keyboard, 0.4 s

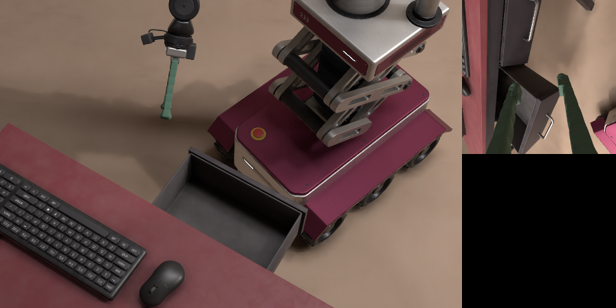R -132 1479 1014, -18 75 -63, -6 63 77, 64. Camera 2198, 2 86 51, 100 -2 0

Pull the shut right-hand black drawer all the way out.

> a59 f36 s5 k10 e9 l1 x6
